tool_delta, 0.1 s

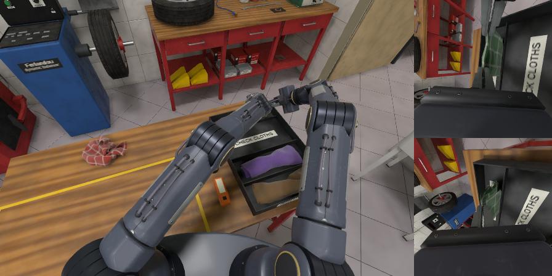R 304 626 686, -50 72 48, 25 65 -72, 4. L 213 624 657, 14 71 69, 26 65 -71, 4. Base. Head 0 52. Camera 756, 0 79 61, 100 0 0

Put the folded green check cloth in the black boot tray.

R496518492497500501496 L502519491497500499501 B500500500
